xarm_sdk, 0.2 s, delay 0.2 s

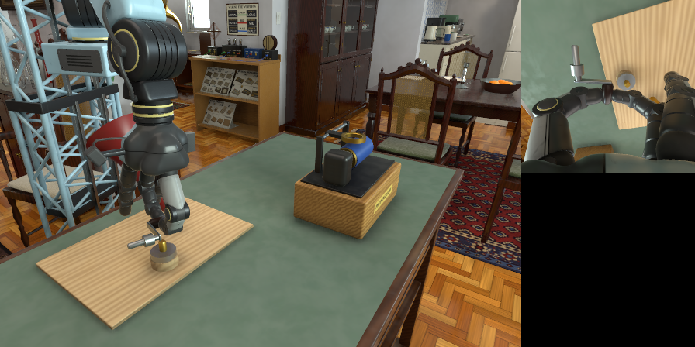R 546 -466 123, -1 -9 -100, -82 57 -4, 11, tips 0 -20 157, 30 101 174, 0 15 159, -30 108 170. Base. Camera 863 -894 446, -28 87 -41, 95 31 -1
arm.set_servo_cartesian([546.4, -465.8, 123.5, -177.4, -4.2, -124.8])
arm.set_gripper_position(62)
arm.move_thumb(0.0, -19.6, 157.4)
arm.move_index(30.3, 101.2, 173.9)
arm.move_middle(0.0, 14.9, 159.3)
arm.move_ring(-30.3, 108.1, 170.2)
base.move(0.0, 0.0, 0.0)

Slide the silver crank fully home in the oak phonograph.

arm.set_servo_cartesian([592.1, -379.1, 130.3, -177.5, -6.5, -118.5])
arm.set_gripper_position(0)
arm.move_thumb(0.0, -10.1, 152.7)
arm.move_index(30.3, 100.9, 174.1)
arm.move_middle(0.0, -1.0, 150.3)
arm.move_ring(-30.3, 108.0, 170.5)
